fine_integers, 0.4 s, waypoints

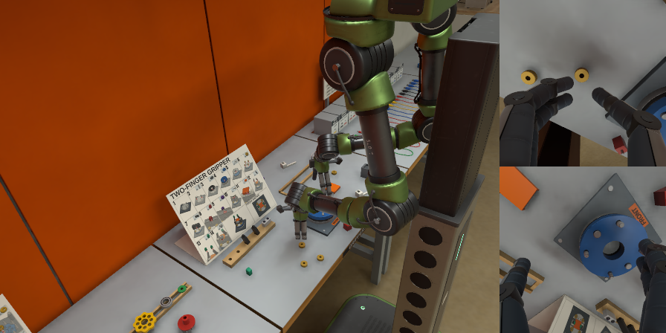R 368 -107 908, -1 6 -100, -77 63 5, 126, tips 0 -75 145, 12 74 146, -12 74 147. L 304 126 876, 0 0 -100, 50 -86 0, 22, tips 0 20 145, 12 -19 146, -12 -19 147. Base. Camera -292 983 1883, 57 -60 -56, -76 -64 -10
36754,-10687,90802,-13392,28259,887,12610,0,-7476,14516,1151,7393,14638,-1152,7417,14678,30410,12564,87559,30307,8175,-61,2245,0,2018,14548,1152,-1947,14649,-1152,-1928,14683,0,0,0

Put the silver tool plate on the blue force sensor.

45758,-27144,90585,-13336,28432,378,12610,0,-7482,14511,1151,7383,14645,-1152,7406,14685,30436,12581,87551,30312,8177,-67,2281,0,1998,14544,1151,-1992,14648,-1152,-1975,14683,1,4,1
